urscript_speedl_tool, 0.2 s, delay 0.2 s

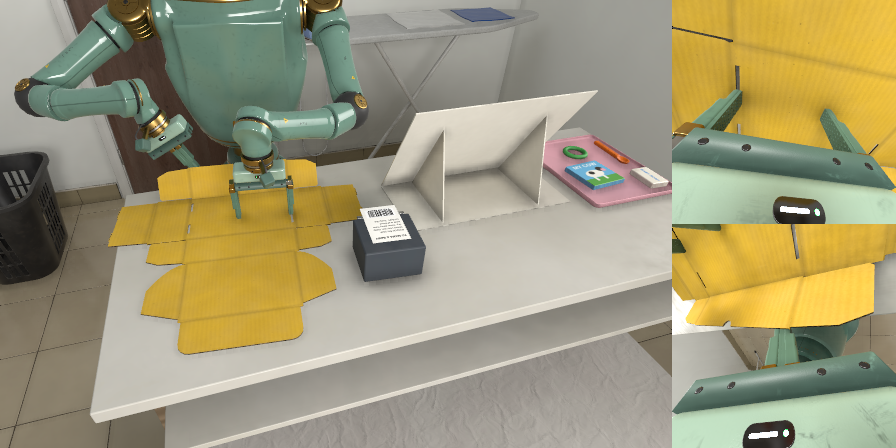R -356 558 942, 47 88 7, -87 47 -13, 0. L -170 605 821, 0 100 0, -99 0 -13, 110. Base. Camera 1400, 0 62 79, 100 1 0

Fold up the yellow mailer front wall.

speedl(in_tool([0.000, 0.000, 0.000, 0.00, 0.00, 0.00]), a=5) # right
rq_move(255) # right
speedl(in_tool([0.000, 0.000, 0.000, 0.00, 0.00, 0.00]), a=5) # left
rq_move(0) # left
set_base([0.000, 0.000, 0.00])
